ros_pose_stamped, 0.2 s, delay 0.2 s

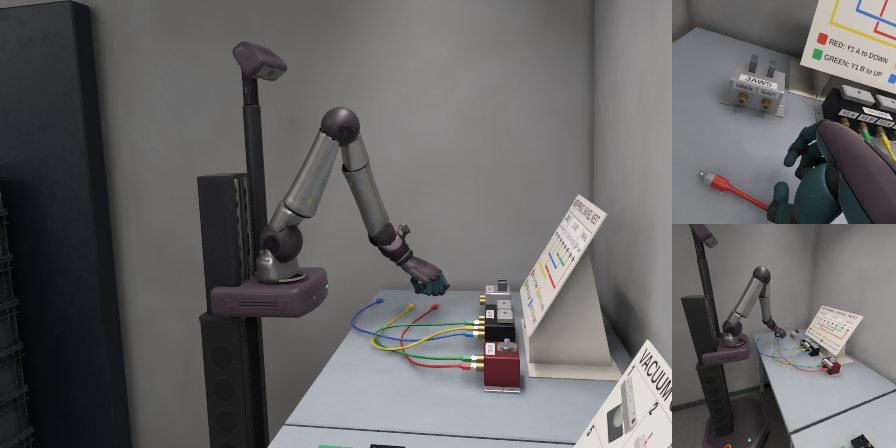R 443 184 59, 9 30 -95, 96 -27 0, 9, tips 17 30 106, 18 64 108, 7 43 74, -10 41 66, -21 39 59. Base. Camera 602 -1560 510, -24 96 -13, 97 23 -5
pose: {position: {x: 0.4427, y: 0.1835, z: 0.0588}, orientation: {x: -0.787, y: -0.596, z: -0.129, w: 0.095}}
gripper: {position: 0.0091}
thumb: {thumb_x: 0.0172, thumb_y: 0.0296, thumb_z: 0.1061}
index: {index_x: 0.0175, index_y: 0.0643, index_z: 0.1080}
middle: {middle_x: 0.0067, middle_y: 0.0431, middle_z: 0.0736}
ring: {ring_x: -0.0100, ring_y: 0.0405, ring_z: 0.0658}
little: {little_x: -0.0211, little_y: 0.0392, little_z: 0.0594}
base: {forward: 0.0000, left: 0.0000, turn_left: 0.000}

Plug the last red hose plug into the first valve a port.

pose: {position: {x: 0.4383, y: 0.2285, z: 0.0329}, orientation: {x: -0.758, y: -0.632, z: -0.124, w: 0.106}}
gripper: {position: 0.0090}
thumb: {thumb_x: 0.0173, thumb_y: 0.0297, thumb_z: 0.1061}
index: {index_x: 0.0179, index_y: 0.0650, index_z: 0.1079}
middle: {middle_x: 0.0067, middle_y: 0.0432, middle_z: 0.0737}
ring: {ring_x: -0.0101, ring_y: 0.0405, ring_z: 0.0659}
little: {little_x: -0.0207, little_y: 0.0393, little_z: 0.0592}
base: {forward: 0.0001, left: 0.0000, turn_left: 0.000}
